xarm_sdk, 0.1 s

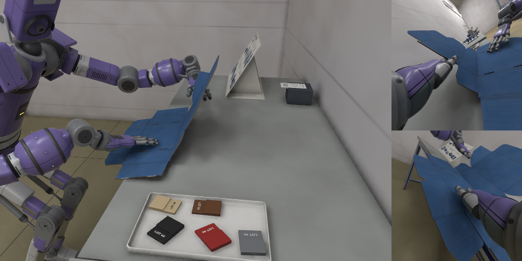R 496 -124 742, 20 19 -96, 66 70 28, 32, tips 56 104 74, 27 144 96, 4 157 96, -18 149 93. L 681 190 837, 15 -41 -90, -32 84 -44, 29, tips 56 -104 75, 25 -141 99, 4 -154 102, -18 -145 97. Base. Camera 849 -1053 1300, -13 90 -41, 99 14 1
right.set_servo_cartesian([495.6, -124.0, 742.4, 163.9, 0.8, 136.6])
right.set_gripper_position(279)
right.move_thumb(55.8, 103.9, 74.3)
right.move_index(27.1, 143.5, 96.2)
right.move_middle(4.3, 157.5, 96.5)
right.move_ring(-17.9, 148.6, 92.7)
left.set_servo_cartesian([680.9, 190.2, 836.5, -154.1, -0.1, -159.3])
left.set_gripper_position(254)
left.move_thumb(55.7, -103.8, 74.6)
left.move_index(24.8, -141.4, 98.6)
left.move_middle(4.2, -153.6, 102.0)
left.move_ring(-17.5, -144.8, 97.3)
base.move(0.0, 0.0, 0.0)

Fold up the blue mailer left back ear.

right.set_servo_cartesian([493.8, -125.8, 732.0, 167.7, 0.0, 136.6])
right.set_gripper_position(143)
right.move_thumb(55.6, 104.1, 74.2)
right.move_index(26.1, 137.5, 102.2)
right.move_middle(4.4, 146.5, 108.5)
right.move_ring(-17.9, 140.6, 101.7)
left.set_servo_cartesian([641.4, 189.7, 845.3, -155.6, 0.2, -167.8])
left.set_gripper_position(265)
left.move_thumb(55.9, -103.3, 74.7)
left.move_index(28.9, -144.2, 96.0)
left.move_ring(-17.5, -144.7, 97.4)
